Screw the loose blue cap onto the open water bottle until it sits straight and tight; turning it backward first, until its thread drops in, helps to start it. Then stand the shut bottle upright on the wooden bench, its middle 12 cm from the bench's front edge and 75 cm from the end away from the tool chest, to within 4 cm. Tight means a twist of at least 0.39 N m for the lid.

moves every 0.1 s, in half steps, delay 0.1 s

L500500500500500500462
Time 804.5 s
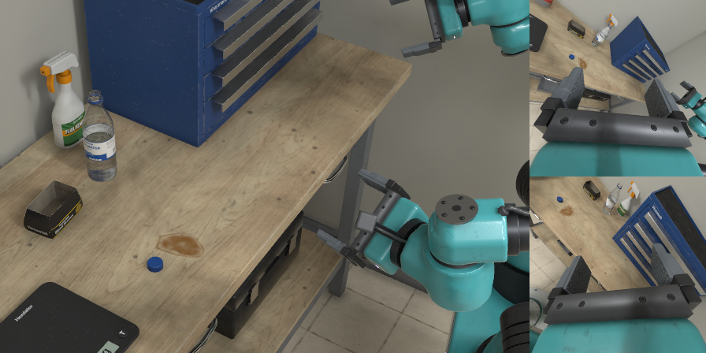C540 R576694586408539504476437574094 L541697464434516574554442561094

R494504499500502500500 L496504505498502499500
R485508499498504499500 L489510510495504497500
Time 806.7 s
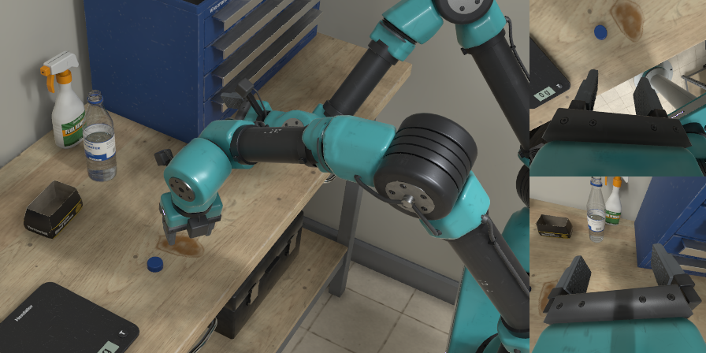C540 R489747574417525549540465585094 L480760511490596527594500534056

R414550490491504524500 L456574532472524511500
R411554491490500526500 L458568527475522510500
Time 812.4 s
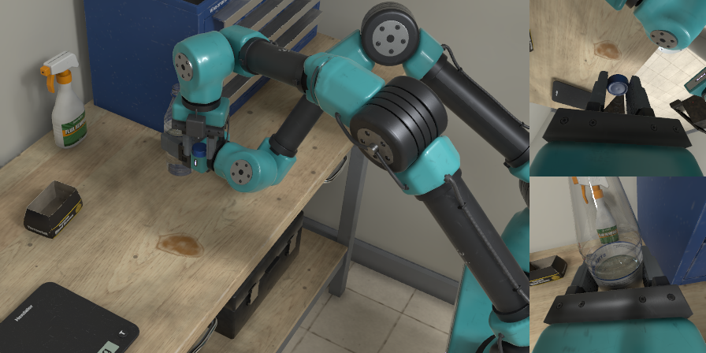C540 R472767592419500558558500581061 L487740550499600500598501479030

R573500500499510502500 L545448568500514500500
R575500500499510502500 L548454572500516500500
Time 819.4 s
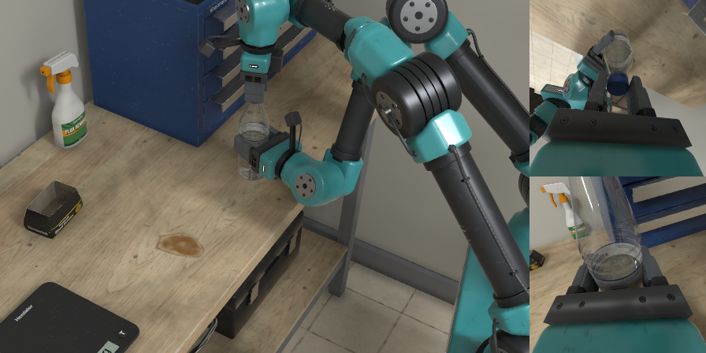C540 R509767592430500571571500570059 L512738589500600500518500598037

hold
L500496500500500500517
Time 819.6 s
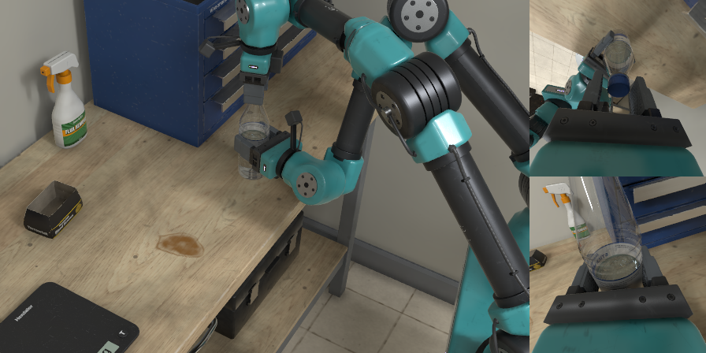C540 R509767592429500571571500571059 L512738589500600500519500598043

L500488500
R500502500 L504478497
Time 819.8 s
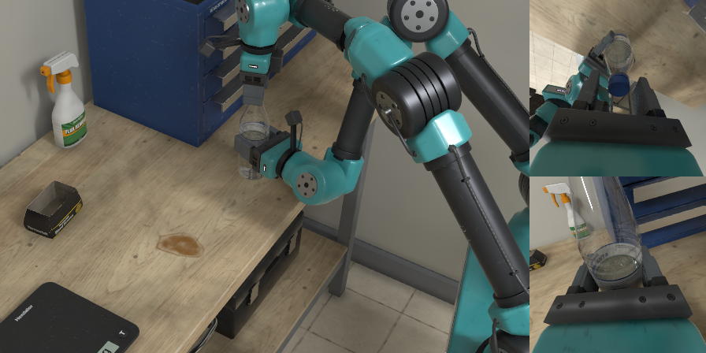C540 R509767592429500571571500571059 L512737589500600500519500598057

R500506500 L503464493
R500514500 L504456482505500504500
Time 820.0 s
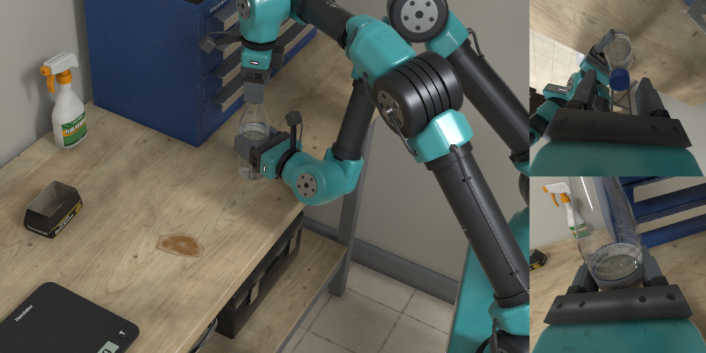C540 R509767592430500571571500570059 L512734588500600500519500598060

R500520500 L505458462512500512500
R501520498 L506466445517500519500
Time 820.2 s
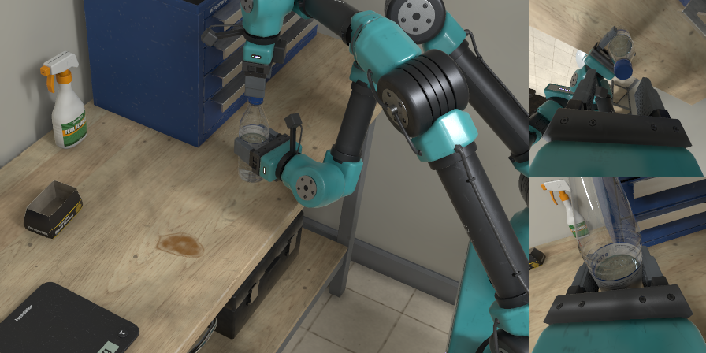C540 R509769592430500571571500570059 L513730586497600502519498598060

R501518498 L506476436518500522500
R500514500 L506482432518500522500
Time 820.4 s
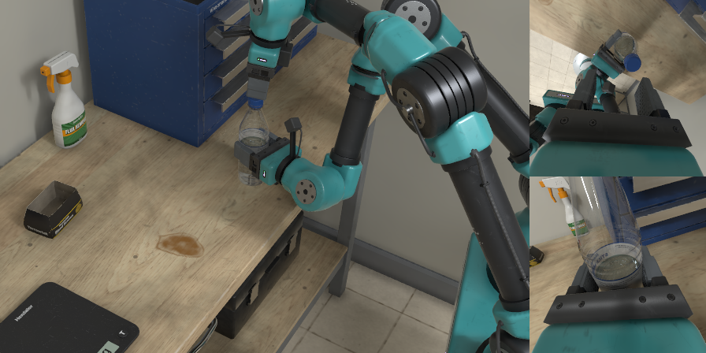C540 R510772592430500571571500570059 L514726577487599511520492598060

L505484434519500520500
R497506501 L503486437519500520500
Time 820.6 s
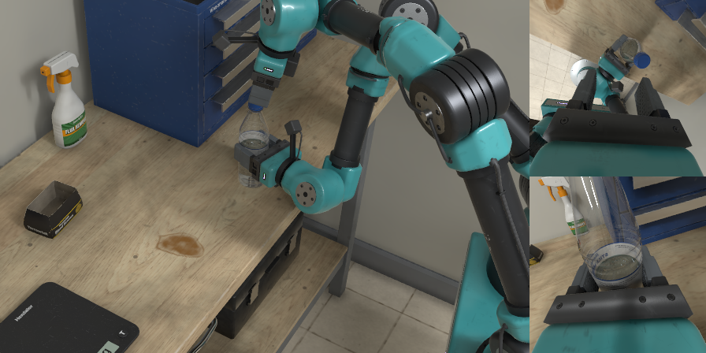C540 R510772592429500571571500571059 L514724572481597516521488597060

L503486444517500519500
L503488453515500516500
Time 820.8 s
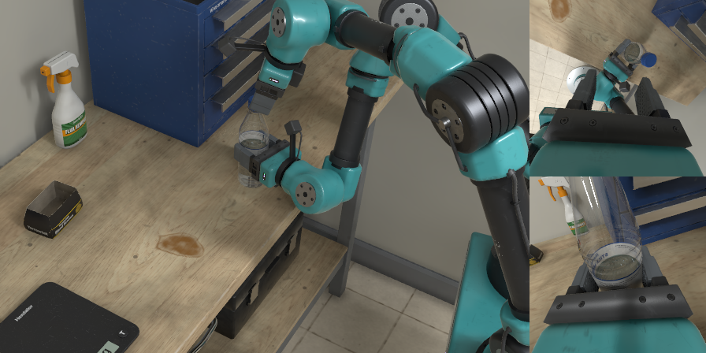C540 R510772592430499571571500570059 L515723565473594523522483596060

L503492470509500509500
L501496483505500504500
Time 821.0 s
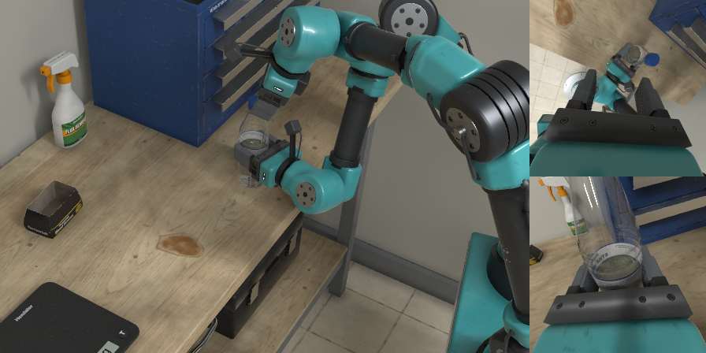C540 R510772592430499571571500570059 L515721560469591528523479595060

hold
L499500497
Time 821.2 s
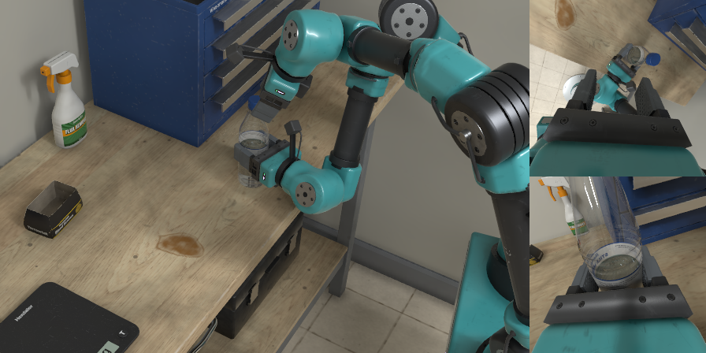C540 R510772592430499571571500570059 L515721559467590529523478595060

R500506500
hold
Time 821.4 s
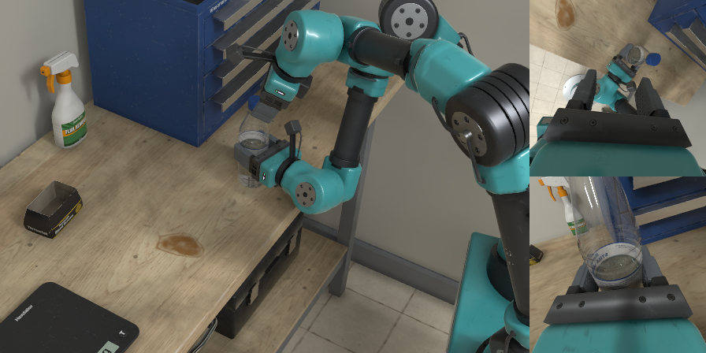C540 R510772592430499571571500570059 L515721559467590529523478595060

R499506502498500499517
hold
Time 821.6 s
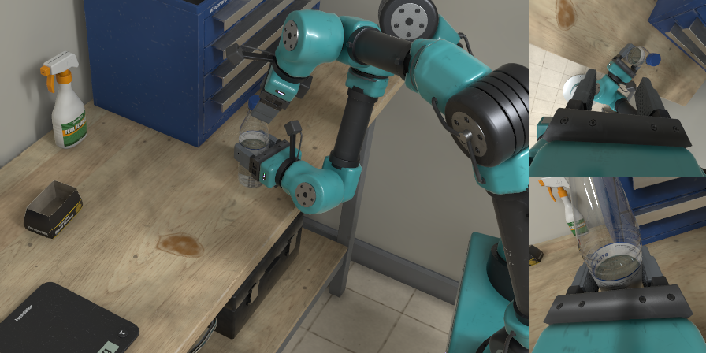C540 R510772592430499571571500570059 L515721559467590529523478595060

hold
hold
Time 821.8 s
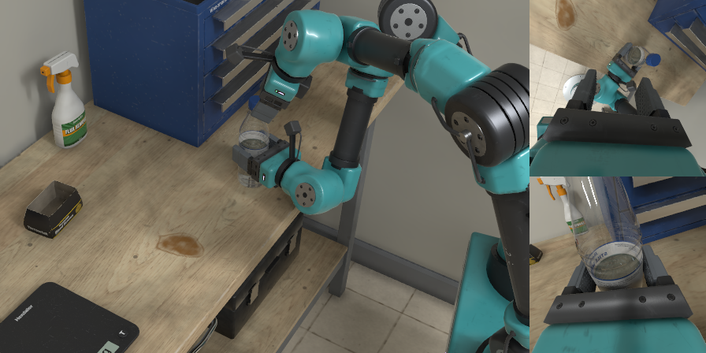C540 R509773592430500571571500570072 L515721559467590529523478595060

hold
hold
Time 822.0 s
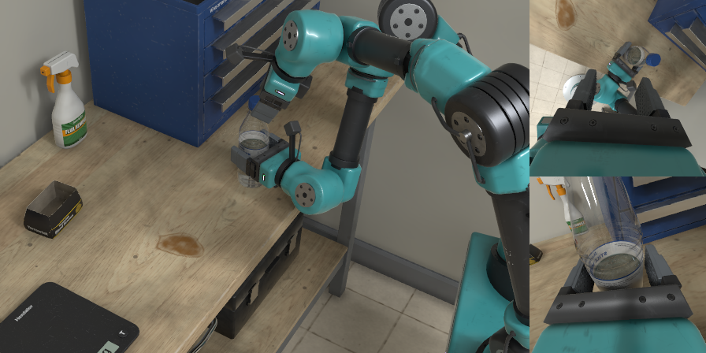C540 R509773592430500571571500570076 L515721559467590529523478595060

R502500496500500500518
R509500491
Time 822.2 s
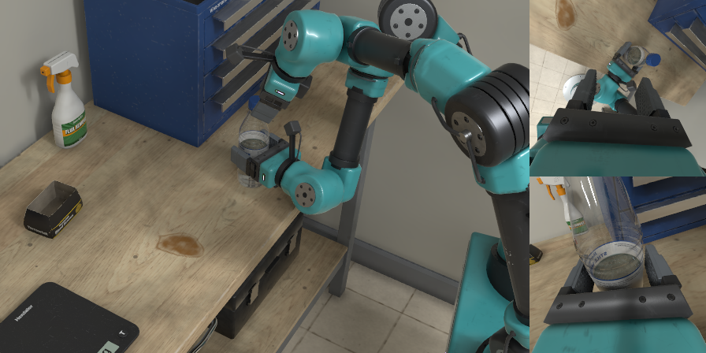C540 R509773592430500571571500570080 L515721559467590529523478595060

R518498480
R532496466
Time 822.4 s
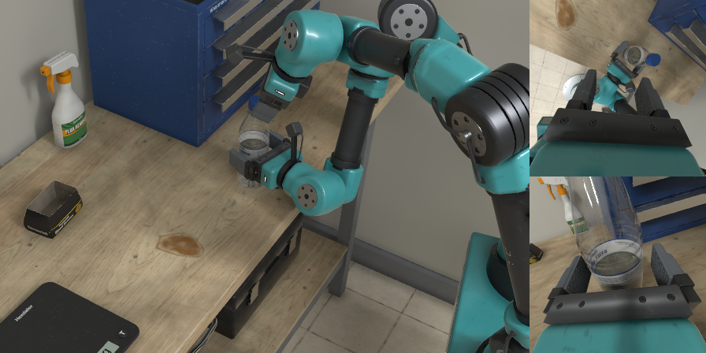C540 R511773591430500571571500570094 L515721559467590529523478595060

R544492455
R552486447
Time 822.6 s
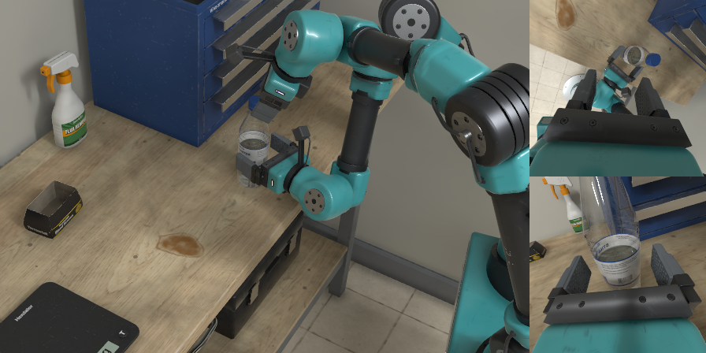C540 R515773586429500571571500571094 L515721559467590529523478595060

R553480445
R548474450
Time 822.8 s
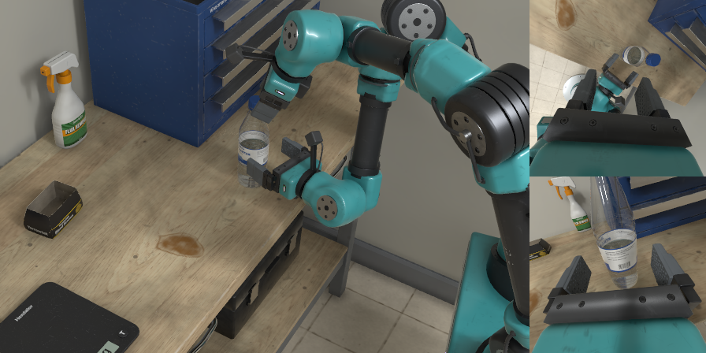C540 R521771581429500571571500571094 L515721559468590529523478595060

R539476461
R525482475
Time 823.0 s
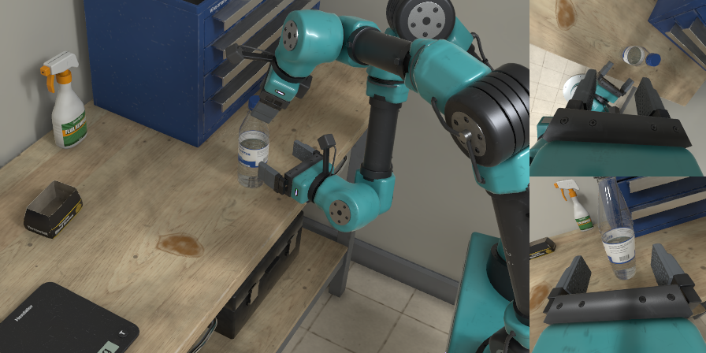C540 R527767575429500571571500571094 L515721559467590529523478595060

R514490485
hold
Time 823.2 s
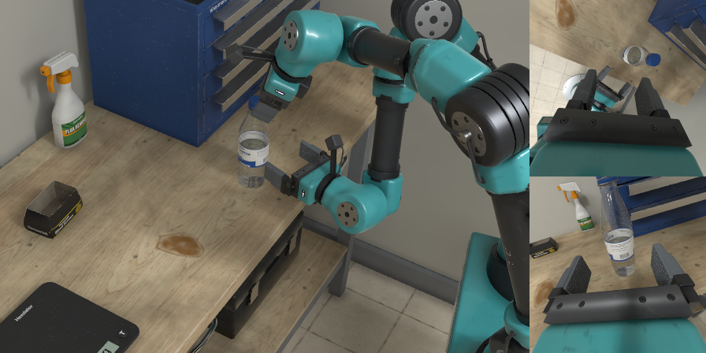C540 R529766573430500571571500570094 L515721559467590529523478595060

hold
hold
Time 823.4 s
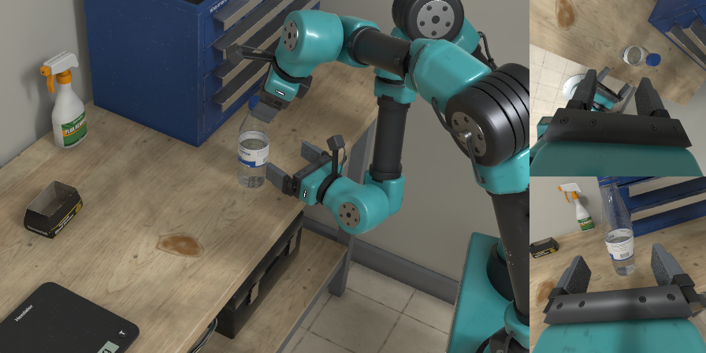C540 R529766573430500571571500570094 L515721559467590529523478595060

R500500500
hold
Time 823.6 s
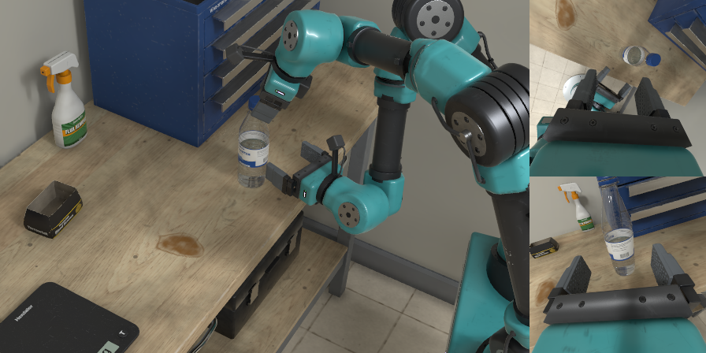C540 R529766573430500571571500570094 L515721559467590529523478595060

hold
hold
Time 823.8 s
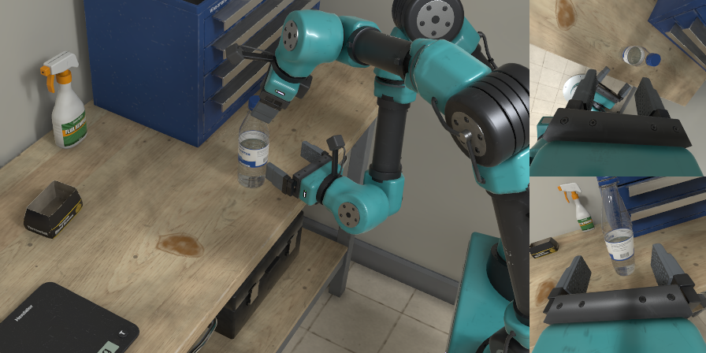C540 R529766573430500571571500570094 L515721559467590529523478595060

hold
hold
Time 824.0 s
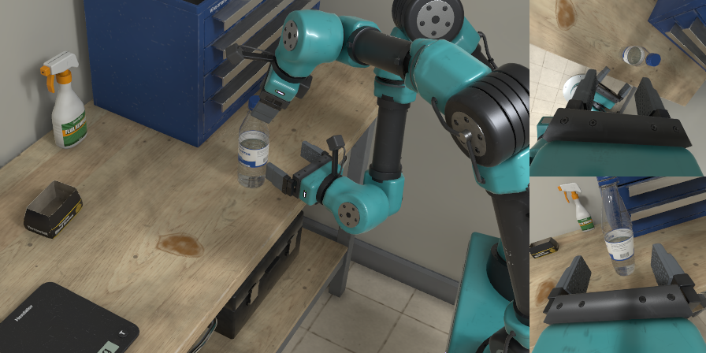C540 R529766573430500571571500570094 L515721559467590529523478595060

done
